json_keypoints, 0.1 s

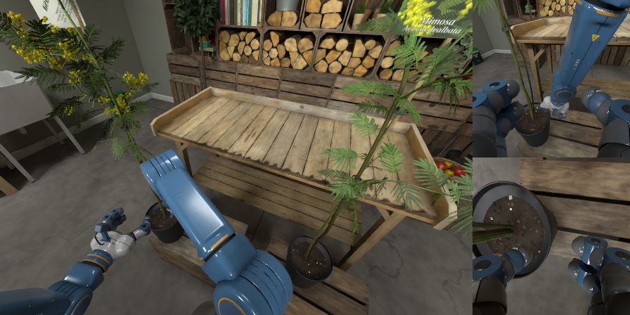R 512 -422 557, 27 -21 -94, -96 -13 -25, 41, tips 0 -33 116, 15 31 117, -15 31 117. L 436 -207 870, 29 -94 -17, -95 -30 -1, 65, tips 0 45 116, 15 -43 117, -15 -43 117. Camera 19 -76 1374, 34 -68 -65, -90 -44 0
{"right": {"points": [479.5, -396.0, 669.6, 541.4, -417.7, 564.5, 482.5, -425.8, 549.4], "thumb": [0.0, -32.8, 115.9], "index": [15.3, 31.1, 117.4], "middle": [-15.3, 31.1, 117.4]}, "left": {"points": [400.7, -93.9, 890.0, 395.4, -219.5, 869.3, 476.8, -194.0, 869.9], "thumb": [0.0, 44.8, 115.8], "index": [15.2, -43.1, 117.2], "middle": [-15.2, -43.1, 117.2]}}

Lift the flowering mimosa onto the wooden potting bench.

{"right": {"points": [495.9, -388.3, 655.9, 553.9, -409.4, 548.4, 494.0, -413.9, 534.7], "thumb": [0.0, -33.4, 115.4], "index": [15.3, 32.0, 117.0], "middle": [-15.3, 32.0, 117.0]}, "left": {"points": [404.3, -109.1, 876.5, 399.7, -234.7, 855.3, 481.1, -208.5, 855.1], "thumb": [0.0, 45.7, 116.1], "index": [15.2, -42.7, 117.4], "middle": [-15.2, -42.7, 117.4]}}
